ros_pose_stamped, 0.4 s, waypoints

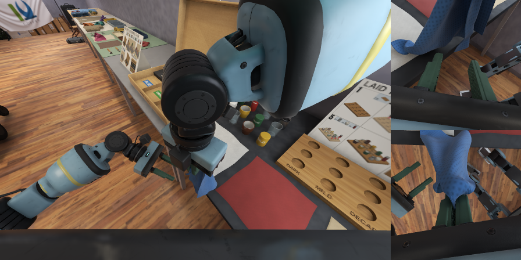R 323 5 1028, -1 0 -100, -61 -79 0, 3. L 381 77 877, -30 -86 -41, -94 33 0, 40. Base. Head 0 49. Camera 187 0 1321, 66 0 -75, 0 -100 0
right_pose: {position: {x: 0.3230, y: 0.0049, z: 1.0283}, orientation: {x: 0.947, y: -0.322, z: -0.003, w: 0.000}}
right_gripper: {position: 0.0025}
left_pose: {position: {x: 0.3809, y: 0.0765, z: 0.8775}, orientation: {x: 0.486, y: -0.683, z: 0.315, w: 0.444}}
left_gripper: {position: 0.0400}
base: {forward: 0.0000, left: 0.0000, turn_left: 0.000}
head: {pan: 0.001, tilt: 0.851}

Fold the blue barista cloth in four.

right_pose: {position: {x: 0.3226, y: 0.0048, z: 1.0284}, orientation: {x: 0.946, y: -0.323, z: -0.003, w: 0.000}}
right_gripper: {position: 0.0000}
left_pose: {position: {x: 0.3709, y: 0.0465, z: 0.8675}, orientation: {x: 0.429, y: -0.721, z: 0.280, w: 0.467}}
base: {forward: 0.0001, left: -0.0001, turn_left: 0.001}
